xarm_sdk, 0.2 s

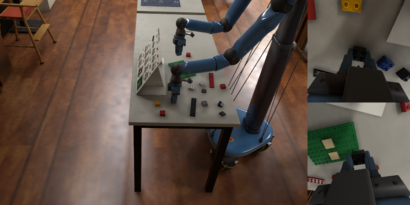R 533 -137 87, 0 -1 -100, 38 -93 1, 30. L 588 294 21, 0 0 -100, 2 -100 0, 30. Base. Camera 777 1619 1203, -4 -74 -67, -100 2 4
right.set_servo_cartesian([533.2, -136.9, 86.8, 179.5, 0.3, 22.2])
right.set_gripper_position(275)
left.set_servo_cartesian([588.3, 293.8, 21.2, -179.9, 0.0, 1.0])
left.set_gripper_position(275)
base.move(0.0, 0.0, 0.0)

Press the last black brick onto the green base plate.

right.set_servo_cartesian([546.4, -106.2, 73.2, 179.6, 0.0, 22.6])
right.set_gripper_position(0)
left.set_servo_cartesian([588.2, 293.7, 21.3, -179.9, 0.0, 1.1])
left.set_gripper_position(4)
base.move(0.0, 0.1, 0.0)
